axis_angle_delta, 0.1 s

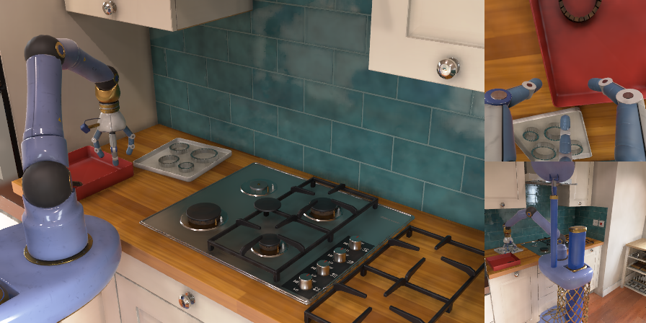R 473 312 76, -1 0 -100, 60 80 0, 81, tips 0 -49 146, 42 24 146, -42 24 147. Base. Camera -596 -1206 882, 67 61 -42, 66 -75 -3

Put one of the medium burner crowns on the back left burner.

position: 5.1 -1.3 0.1; rotation: 0.06 -0.24 -0.97 2.3; gripper: 8.1; thumb: 0.0 0.0 0.0; index: -0.1 0.0 0.0; middle: 0.0 0.0 0.0
base: 0.0 0.0 0.0
